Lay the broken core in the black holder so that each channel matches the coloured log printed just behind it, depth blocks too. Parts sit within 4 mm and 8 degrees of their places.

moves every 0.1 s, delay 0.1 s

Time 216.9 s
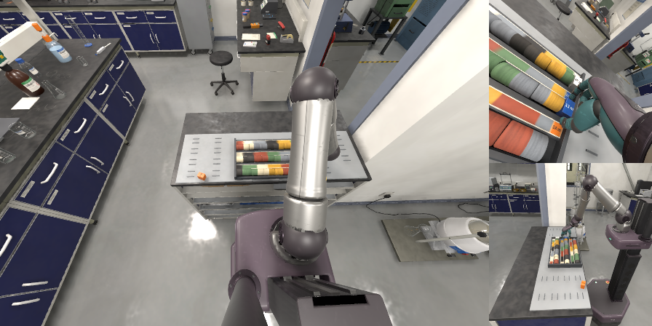C560 R579684370500600500496500600031t515515625i515579626m507544566r490541558l478541552e539558330

R470472493500512500500m500500504r500501504l501498505
R457483491500517500500m500500503l500500503e458478473
R445494488500522500500r500501503l500500503e443487476
R438498486500525500500r500500502e430494475
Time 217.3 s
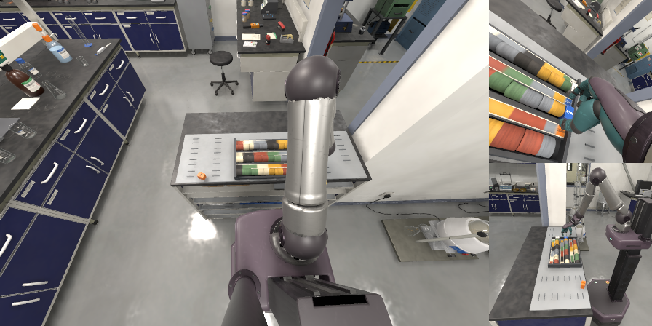C560 R570674368500600501509499600032t514514625i515579626m507543573r490541563l478539558e530548320

R436500484500527500500m500500501e422500469
R435500484500527500500r500499501e416507461
R436500484500527500500r500499501e415514453
R435500485500527500500
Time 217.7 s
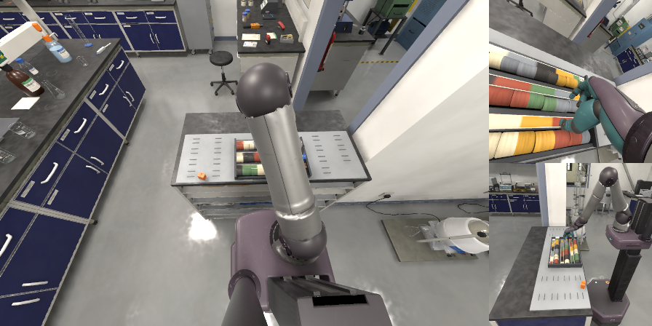C560 R548674363500600500539500592032t514514625i515579626m507543574r490541565l478539559e505547310

R435500486500527500500
R435500487500527500500
R435500486500526500500
R435500485500526500500
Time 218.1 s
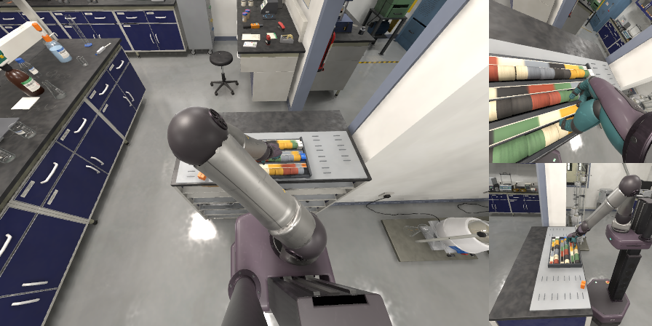C560 R526674358500600500567500574032t514514625i515579626m507543574r490540566l478539559e478554290

R434500485500526500500e467529452
R435499486500527500500
R436499486500527500500
R436500486500527500500
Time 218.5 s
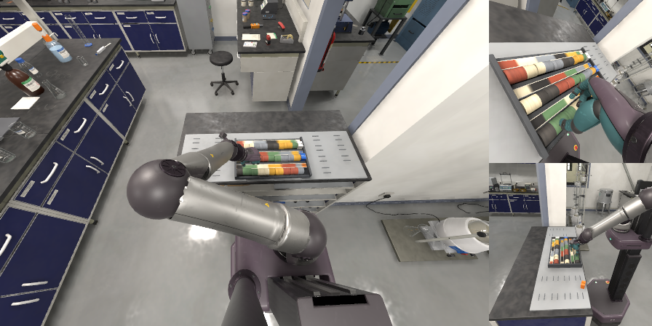C560 R503674353500600501587499549032t514514625i515579626m507543574r490540566l478539559e465565272

R436500486499527500500
R436500487499527501500
R436500487499527501500
R437500487500526501500
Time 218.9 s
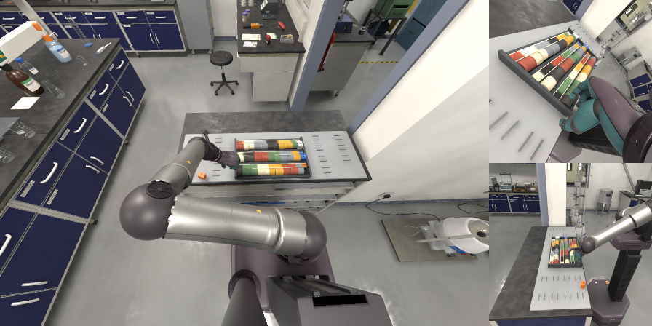C560 R480674348501600501598499518032t514514625i515579626m507543574r490540566l478539559e460574266

R437500487500526500500
R440501488499526500500
R447506490499523501500
R457511492499519501500
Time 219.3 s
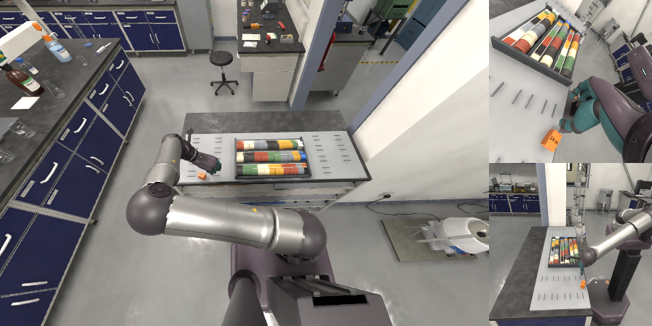C560 R457674343501600501599499486032t514514625i515579626m507543574r490540566l478539559e456582270

R471512495500513501500
R484509498
R494505500500503501500
hold
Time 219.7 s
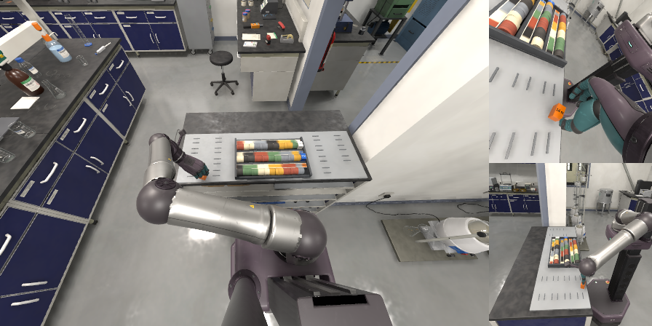C560 R445678340501600501595499468032t514514625i515579626m507543574r490540566l478539559e455589276

hold
hold
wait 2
R502499500
R503499500
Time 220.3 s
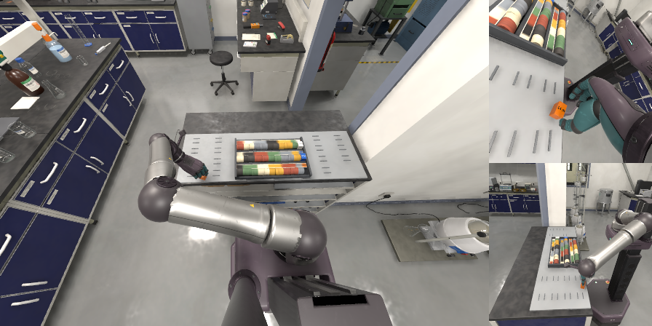C560 R444679340500600500594500467032t514514625i515579626m507543574r490540566l478539559e455589277

hold
hold
hold
R501501499i501499500
R500504500t501506499i501494499m500500499
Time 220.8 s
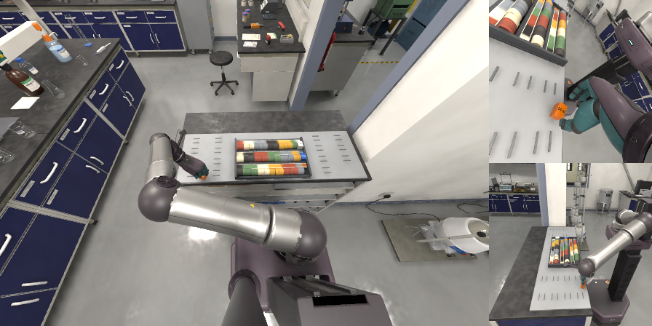C560 R445679341500600500594500467032t514514625i515579626m507543574r490540566l478539559e455589277

R500510500500501500500t500503500i500498500m499500500
R500515501t501507499i501493499m500500499l501500499
R501518500t500499500i500501500m500500501l501500500
R501518500t500499500e497515502
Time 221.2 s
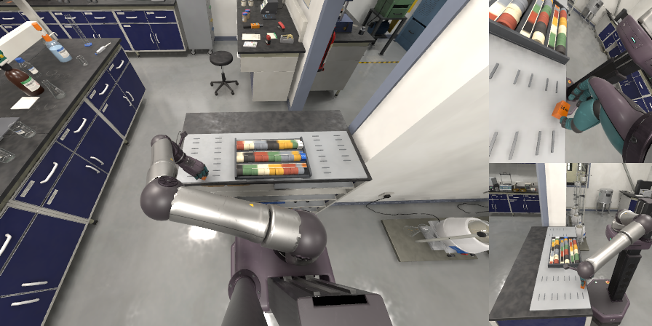C560 R444683341500600500594500466023t515520624i516573625m506543574r490540566l479539559e455591278

R501515499
R501509499t500499500
R501504499
hold
